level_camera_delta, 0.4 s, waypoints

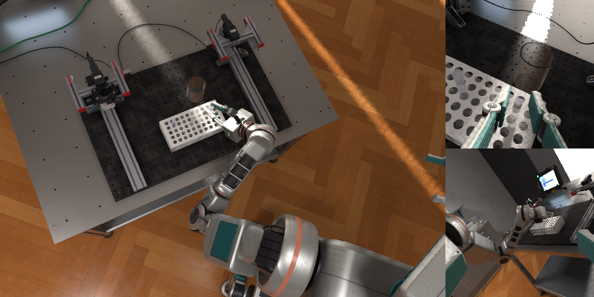R 757 950 204, -96 7 27, 27 39 88, 144. L 121 1191 485, -55 58 60, 74 0 68, 28. Camera 1300, 13 95 27, 99 -13 0

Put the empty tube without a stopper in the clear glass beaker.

R500500500 L496506504500500500500
